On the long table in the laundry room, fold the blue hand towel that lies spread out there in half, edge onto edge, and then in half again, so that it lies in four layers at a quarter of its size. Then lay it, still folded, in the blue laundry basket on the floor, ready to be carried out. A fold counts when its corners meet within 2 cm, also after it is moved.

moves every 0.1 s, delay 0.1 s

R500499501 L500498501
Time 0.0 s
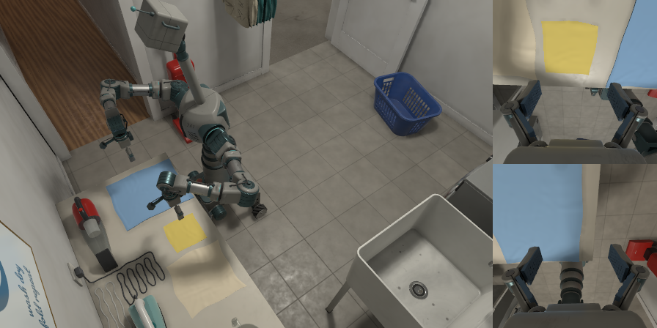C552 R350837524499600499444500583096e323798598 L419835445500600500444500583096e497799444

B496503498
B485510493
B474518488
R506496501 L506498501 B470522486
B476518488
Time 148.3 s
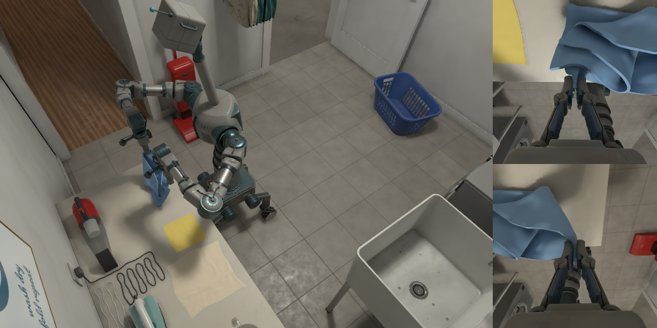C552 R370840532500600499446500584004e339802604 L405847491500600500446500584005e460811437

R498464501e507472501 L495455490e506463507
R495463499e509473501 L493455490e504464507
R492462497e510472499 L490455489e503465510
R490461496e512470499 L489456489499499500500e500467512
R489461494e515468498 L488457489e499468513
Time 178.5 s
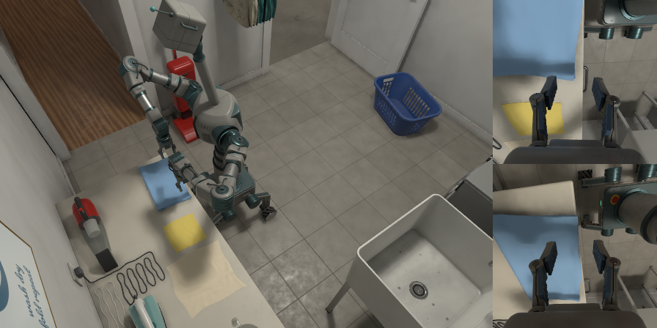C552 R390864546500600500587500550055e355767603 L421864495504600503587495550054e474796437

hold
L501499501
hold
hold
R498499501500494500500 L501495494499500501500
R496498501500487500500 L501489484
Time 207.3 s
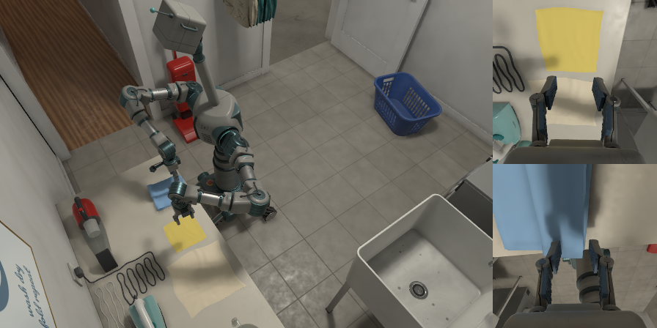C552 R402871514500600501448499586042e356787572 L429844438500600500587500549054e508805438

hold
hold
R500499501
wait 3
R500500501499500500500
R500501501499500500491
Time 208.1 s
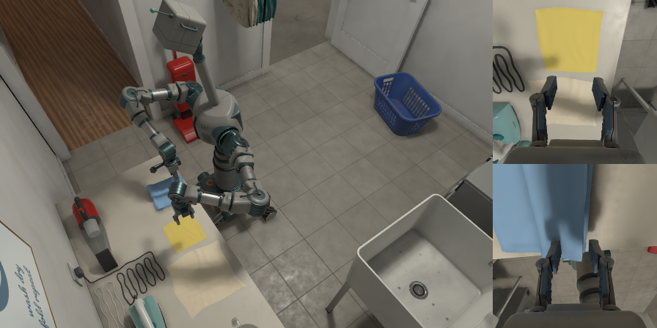C552 R402872514500600501448499586043e356788572 L429844438500600500587500549054e508805438

R501501500
R503499498500500500483
R503498497
R503497496500500500490
R503497496499500500490
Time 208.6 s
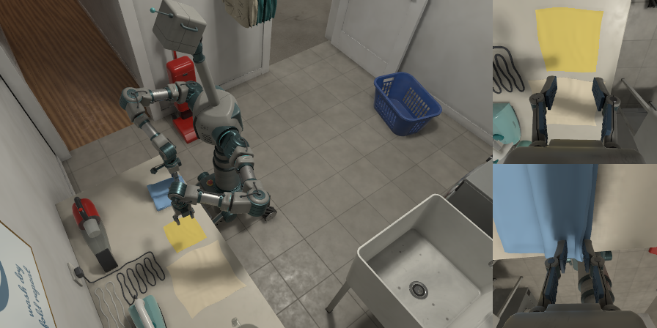C552 R403873513500600500448500586021e356788571 L429844438500600500587500549054e508805438

R504498496499500500492e504499495
R504498496
R503498497500500500497
hold
R501499501
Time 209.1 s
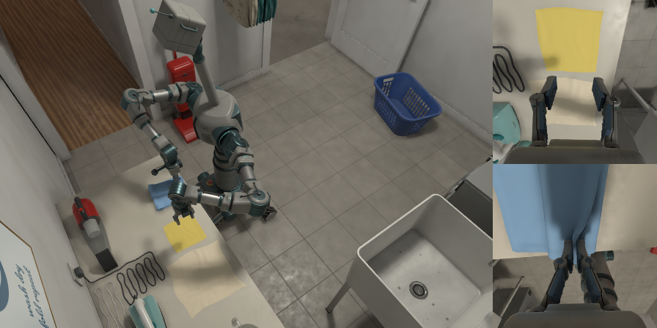C552 R405872510500600500448500586004e358788569 L429844438500600500587500549054e507805438

hold
hold
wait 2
R496488505
R492478510
R488475516
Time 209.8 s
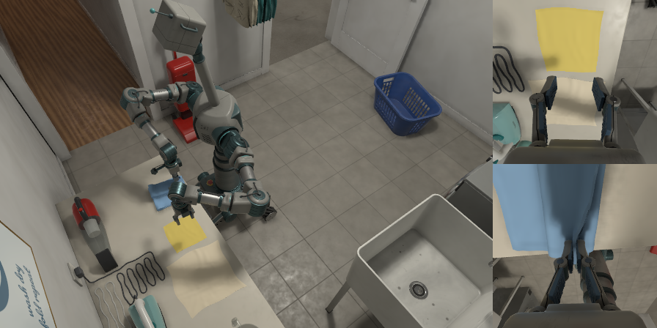C552 R404869511500600499448500586004e358787570 L429844438500600500587500549054e507805438

R486478520501500500500
R483482522
R484485521e491493523
R490491514
hold
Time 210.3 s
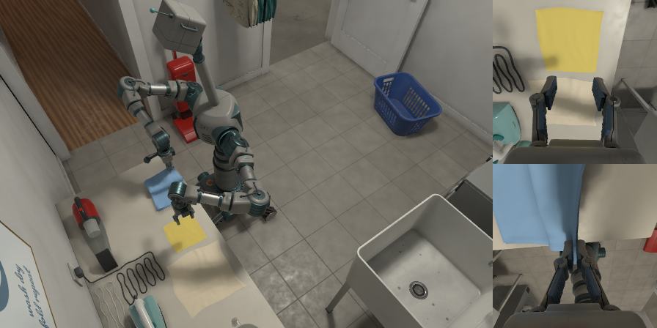C552 R396860521500600500448500586004e352782583 L429844438500600500587500549054e508805438

hold
hold
hold
R495501512
R490504523
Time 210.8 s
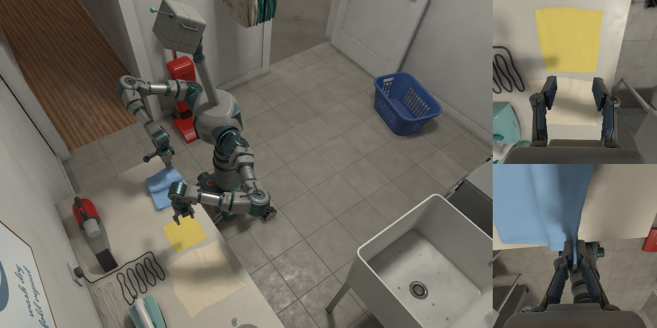C552 R396860522500600500448500586004e352781584 L429844438500600500587500549054e508805438

R487508529
R486510530
R487513529e489507524
R488516526500501500500e491507521
R490517523e492509517
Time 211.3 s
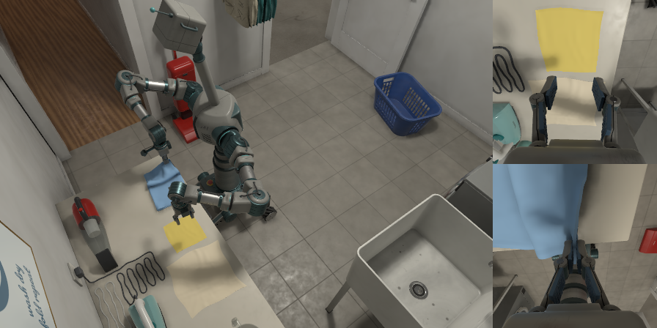C552 R388866536500600500449500586004e346784597 L429844439500600500587500549054e508805438

R492515519500501500500e493509514
R496509512e496504508
Re499502501
hold
hold
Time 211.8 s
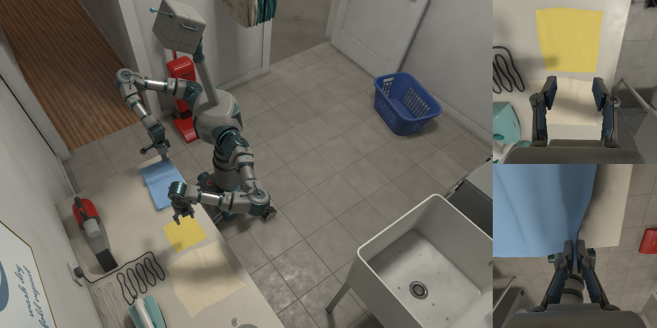C552 R385872543500600500450500586004e344786603 L429844438500600500587500549054e508805438

hold
hold
R499502504 L499500508500493500500
R498506506 L497502515500487500497
R497507507 L496502519500483500500
R497507507 L496502520500482500500
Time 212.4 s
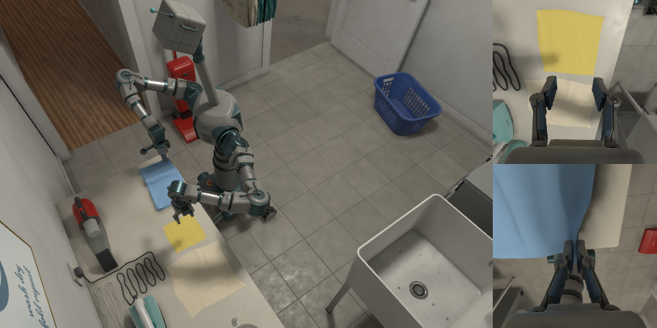C552 R385873543500600500450500586004e343787604 L428845441500600500582500557053e507805437

R497507507 L497503520500482500500
R497506507500500500512 L497503520500482500500
R497503507 L496503520500482500500
R497500507500500500520 L496503520500482500496e492494499
R497499508 L496504520501482501500e493493500
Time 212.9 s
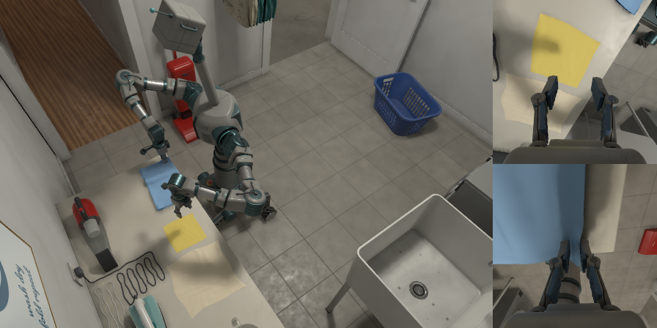C552 R383877546500600500450500586016e342790607 L426847451500600499558501581051e504804437

R497499508500500500518 L497505520501482501495e492494500
R497500508 L497506520500482500500e490499498
R497500507 L496506519500481500500e490498498
R498500505 L497508521501482500500
L497509522501482500500
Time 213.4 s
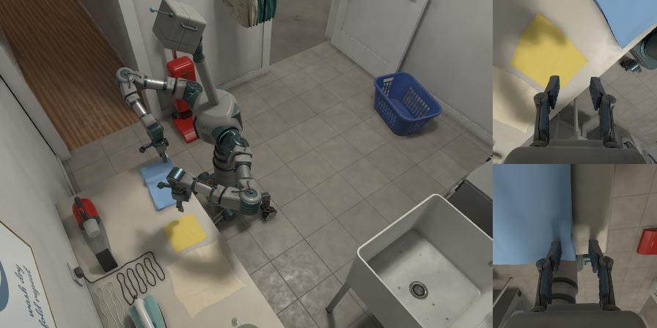C552 R381878550501600500450500586042e341790611 L424851461500600499528501596046e500801436

L497510523500482500500
L496512524500482500500
L496514524501482500500
L497515524501481501500
L497516524500481501500
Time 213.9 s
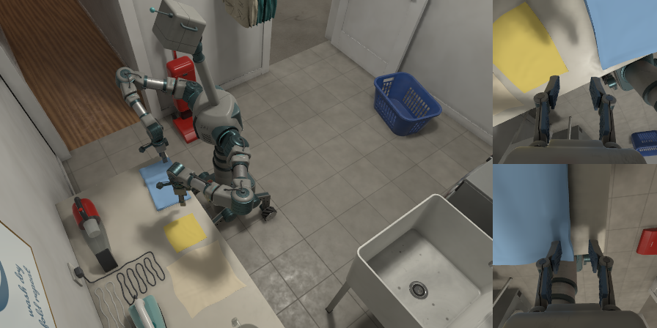C552 R381878550500600500450500586042e341790611 L422858473500600499495501600046e492800436

L497516524500482500500e478496500
L497516525501482500500e476497501
L497515524501482500500e478499500
L498513521500485500500e478499501
L498511516500488500500
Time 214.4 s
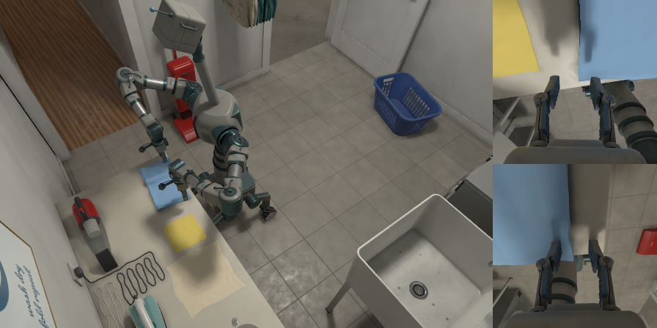C552 R381877550500600500450500586042e341790611 L420867485500600500461500592046e481798436

L499505509
L500500504501498501500
hold
L501499501500500500500
R501497501500501500500 L501499501500501500494
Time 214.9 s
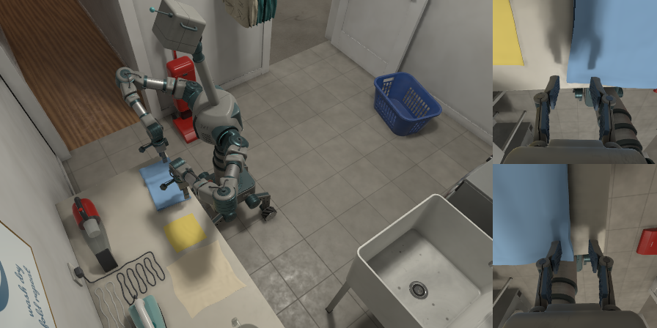C552 R381877550500600500450500586042e341790611 L419871489500600500451500587046e476798436

R502487500500506500500 L500500502500506500500
R503477499500512501500 L500501503500512500500
R503481498500515501500 L500500503499516500500
R502491499500517500500e503494498 L500499503499518500500
R502497499500518500500e502495497 L500498503500519500500
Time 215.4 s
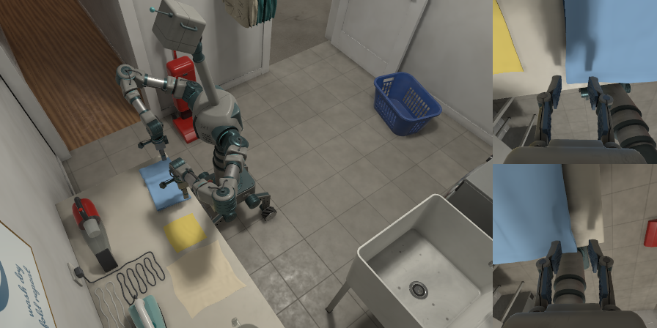C552 R382871550500600500463500593042e343786612 L419871490500600500465500594040e475799436

R503497499500518500500 L499498503500519500500
R504497498500518500500 L500498503500519500500
R503497498500518500500 L500498504500519500500
R503498498500518500500 L500498504500518500500e496498501
R504498498499518500500 L499498504500518500500e495498501
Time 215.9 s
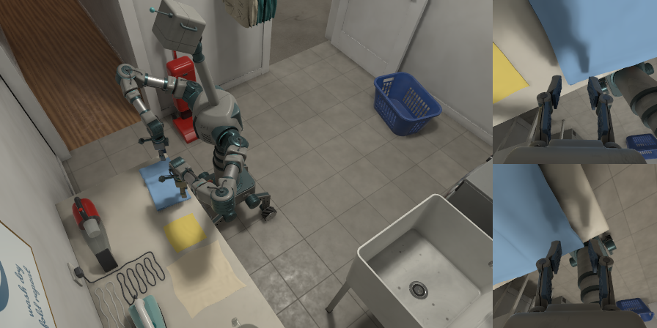C552 R383870548500600500496500600042e344784610 L419871491500600500500500600040e474800436

R504499498499518500500 L499498504500518500500e495499501
R504499498500518500500 L500499504500519500500e494500502
R504500498500517500500 L500499504500519500500
R504500498500517500500 L500499504500519500500
R505500498500518500500 L500500505499518500500
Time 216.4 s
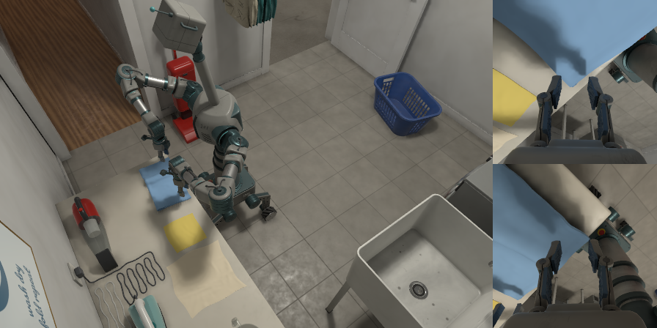C552 R385870547500600500529500596042e345782607 L419871493500600500534500594040e472799437

R505501497500518501500e504496489 L500501505499518500500
R505502497500518501500e504496489 L499502505500519500500
R505502497500518500500e503498491 L499502505500519501500
R505503497500518500500 L499503505500518501500
R505504497500518500500 L500503506500518500500
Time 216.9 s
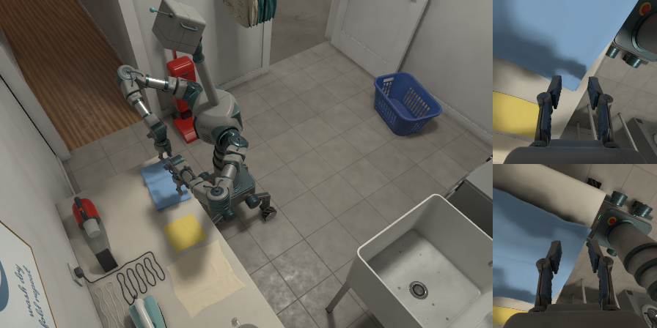C552 R387872545500600500559500581042e347780602 L418873495500600500564500577040e469800437

R505504497500518500500 L500504506500519500500
R505504497499517500500 L499504505500519500500
R505503497499515500500 L499503504500516500500e493500502
R504502498500513500500 L500502504500513500500
R502501500 L500500503500507500500
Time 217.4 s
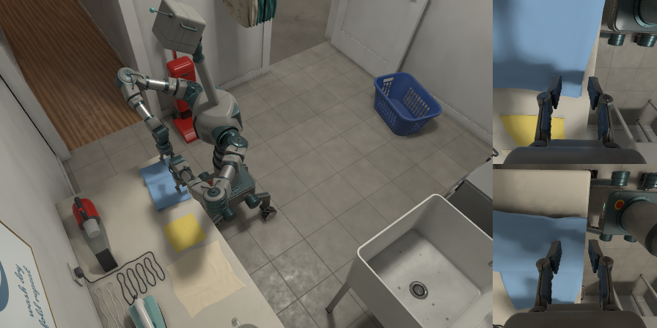C552 R390874542500600500581500558042e348780597 L417875497500600500586500551040e466801437

R501500501500502500500 L500499502500502500500
L500499501
hold
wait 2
R500503501 L500502501
R499507501 L499507501
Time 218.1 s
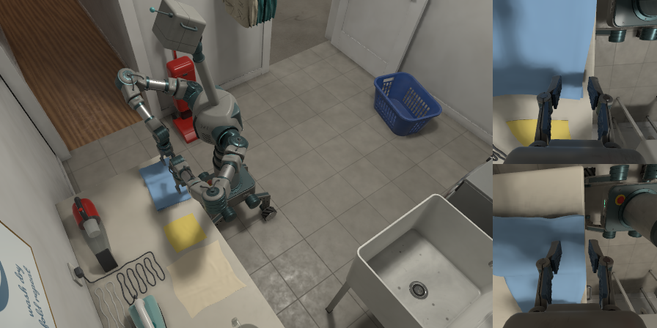C552 R390875542500600500585500553042e348780596 L417876497500600500589500546040e466801437

R499509501 L499509500
R500508500 L499507500
L499503501
R500500501
L501499501
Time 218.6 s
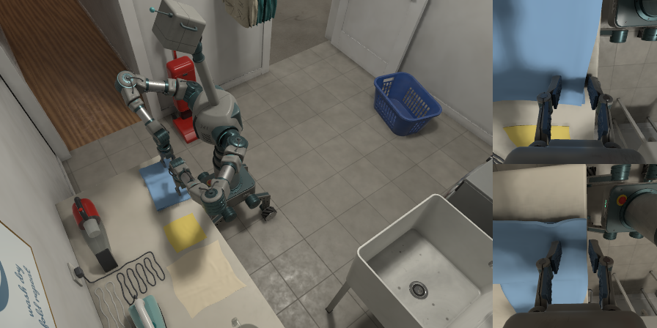C552 R390879542500600500585500553042e347782594 L417880497500600500589500546040e464803437

hold
hold
R501500501 L500499501
R500500501499500500490 L500500501499501500493
R499500501499500500490 L499500501
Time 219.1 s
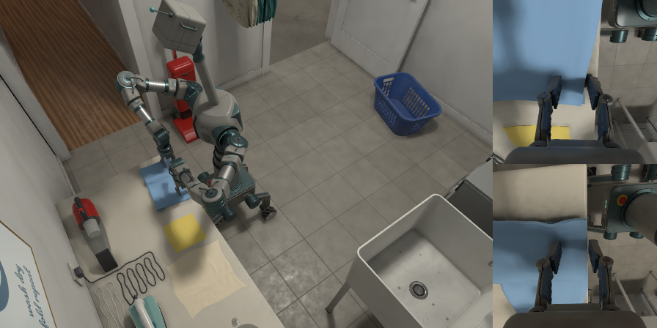C552 R390879542500600500585500553042e347782594 L417880497500600500589500545040e465803437

R497499500500500500490 L497499500500500500484
R496498499500500500490 L496498499
R496497498500500500490 L497498499500500500490
R496498498500500500490e500500500 L496498499
R495498498500500500490e500498501 L495498498500500500492
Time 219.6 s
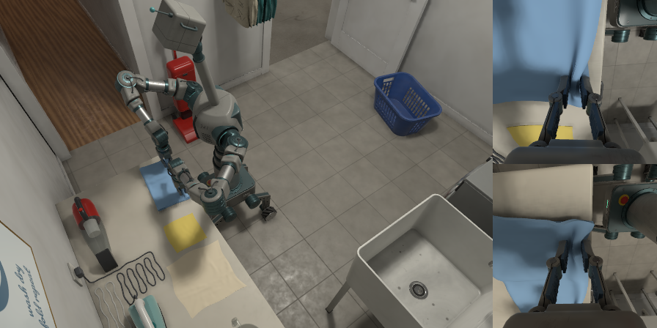C552 R388879541500600500585500553018e347783595 L415880496500600500589500545014e464803437

R495498498500500500494 L495498498
R496498498 L495498499500500500497
R498499499
hold
hold
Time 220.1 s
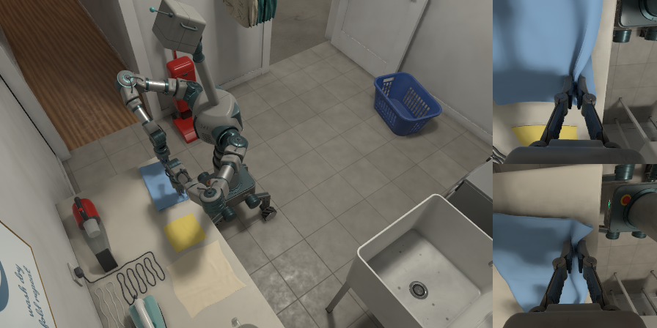C552 R386879539500600500585500553007e347782595 L413879495500600500589500545004e463803438

hold
L500499500500500500490
hold
hold
hold
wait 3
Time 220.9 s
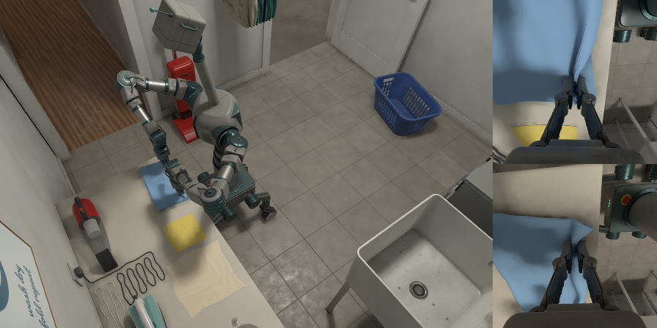C552 R386879539500600500585500553007e347782595 L413879495500600500589500545004e464803438

hold
R500499501
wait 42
R499491500 L499491500
R497483499 L497483500
R496479498 L496479499499498500500
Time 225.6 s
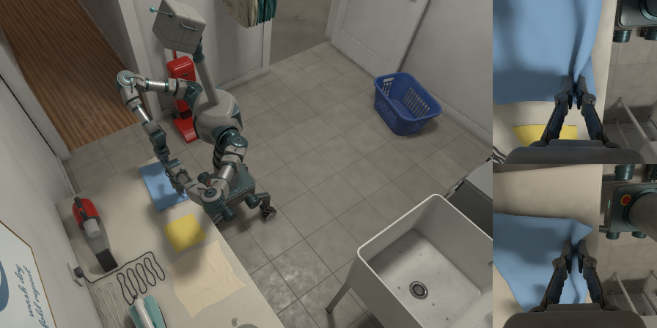C552 R386878539500600500585500553007e347782596 L413878495500600500589500545004e464803438

R496479498500501500500 L495479498499497500500
R494479498500503500500 L494478498500497500500e502488502
R494481498500504500500 L494480498500497500500
R496487499 L496487499
hold
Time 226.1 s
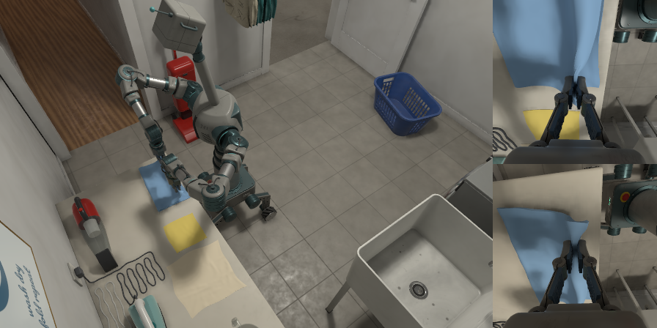C552 R383867538500600500587500550007e348777601 L410868493500600500587500549004e465797439

R500499501
hold
hold
hold
R502506502
R504514503
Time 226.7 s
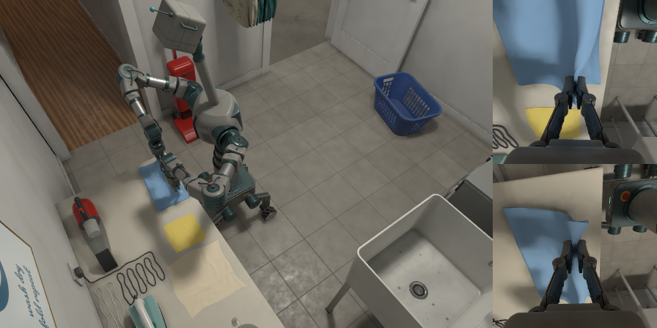C552 R383866537500600500587500550007e348777601 L409867493500600499587500549004e465796439

R504517504500499500500
R504517504
R504516504
R504514503500500500511e499506492
R505508504
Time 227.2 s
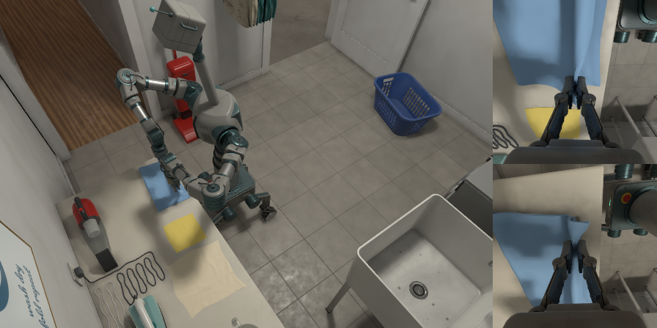C552 R384875539500600500586500550007e347781597 L409867493500600499587500549004e465796439

R506502504500499500521
R507499505
R507499505500500500520 L500497501
R507500505 L497493501
R507499505 L494489500
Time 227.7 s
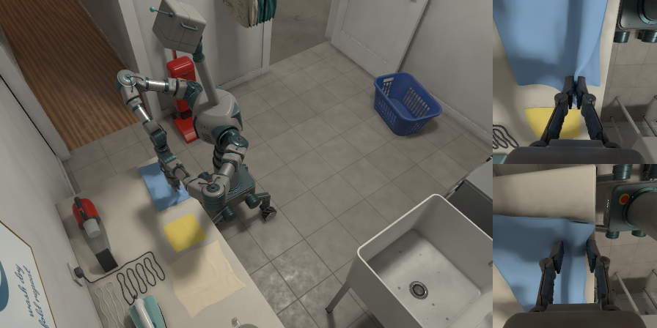C552 R387878540500600500586500551041e348781595 L409867493500600499587500549004e465796439

R505491504 L492487499
R502483502 L492487499
R500483501 L492486500
R500488501 L493487500
R500493501 L496492500
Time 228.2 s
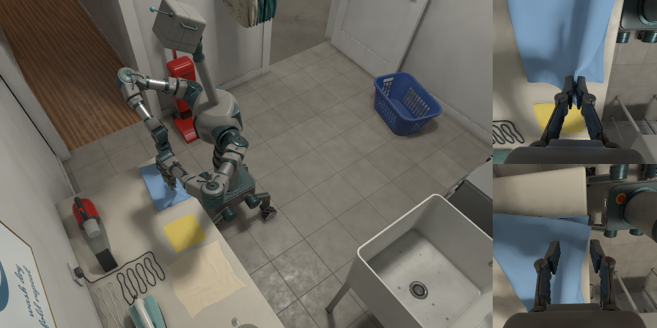C552 R389873541500600500586500551046e348779597 L405861492500600500587500549004e464794440

hold
hold
hold
hold
R504499494499507500497
R507499488499513500500e506498485 L500498501
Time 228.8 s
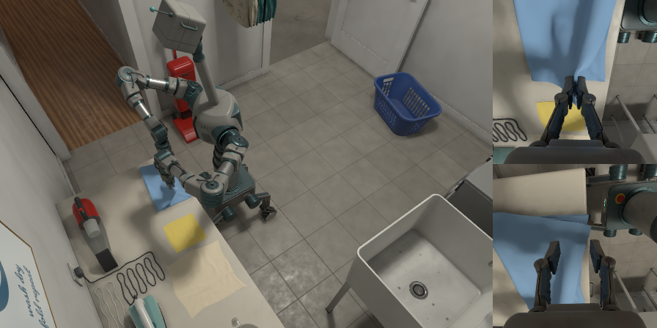C552 R389871541500600500586500551046e348778598 L404859492500600499587500549004e463793440

R507503488500514500500e506499483
R505509491500511500500
R503514495500507500500
R501516500500504500500
R500510502
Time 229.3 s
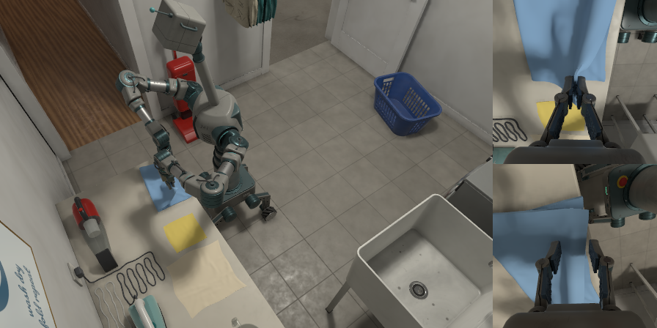C552 R392875536500600500595500533043e351779590 L404859492500600499587500549004e463793440

hold
R501499501
hold
R500499501499500500490
R498498501499500500490
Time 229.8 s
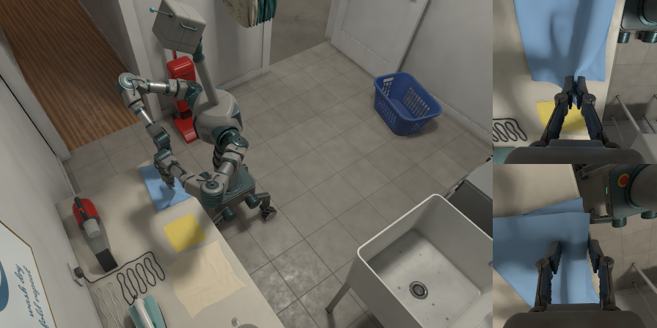C552 R392878536500600500595500531043e351780589 L404859492500600499587500549004e463793440

R497497501500500501490
R496497500500500501490
R495497499500500500490
R494498499500500500490
R494498499500500500490
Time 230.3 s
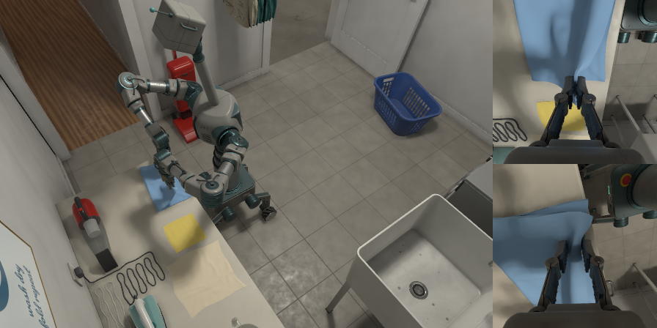C552 R390878535500600500595500531023e350780590 L404859492500600499587500549004e463793440

R495498499500500500492
R495499499500500500493
R497499500
hold
hold
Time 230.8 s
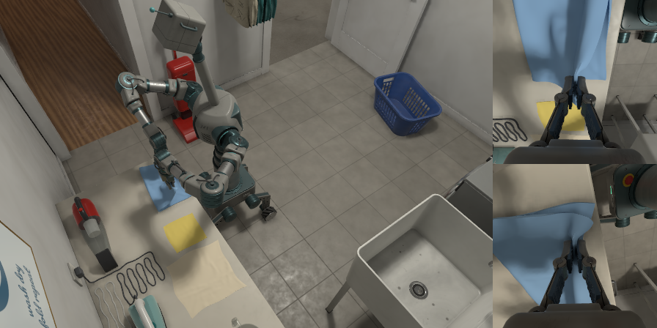C552 R387877534500600500595500531006e349781591 L404859492500600499587500549004e463793440

R500499501499500500490
R500498501
R498489501
R496478501
R491472501500497500500e501491514
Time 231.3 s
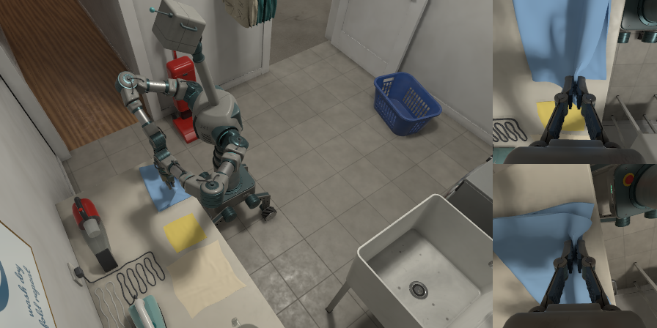C552 R387876534500600499595500531004e349780592 L404859492500600499587500549004e463793440

R487471500500492500500e500492516
R484472500500489500500e498495517
R484474501500488500500
R489482501500492500500
R496492501
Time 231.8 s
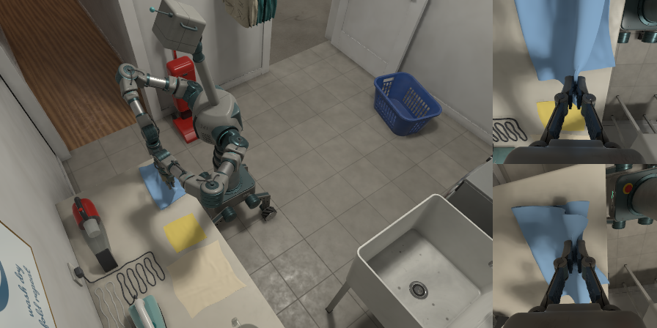C552 R380862534500600499590500544004e349776601 L404859492500600499587500549004e463793440

hold
hold
hold
hold
hold
hold
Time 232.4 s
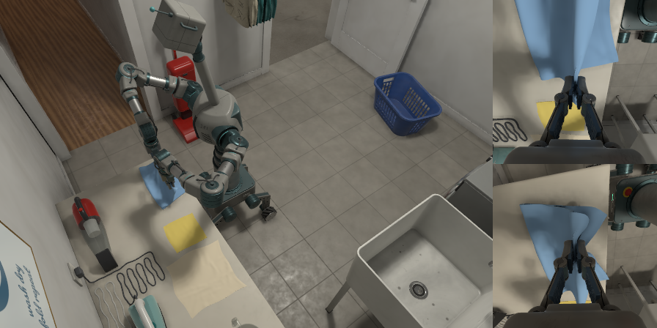C552 R379860534500600499589500546004e349776602 L404859492500600499587500549004e463793440

hold
R503510502500499500500 L501503501
R506522502501498500500 L501508500
R507529501 L501511499
R507528501 L501511499
R507525502500499500500e498511487 L502510500
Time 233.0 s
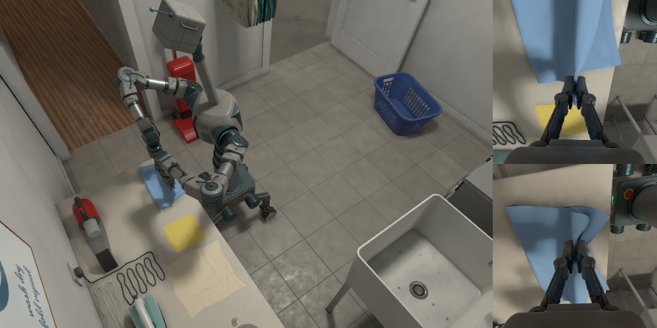C552 R381870534500600501588500548004e348779598 L404863491500600499587500549004e463795440

R507521502500498500518 L502509500e500502499
R506512502 L501505500e499501500
R505503503499499500538
R508499506
R512500508500500500521
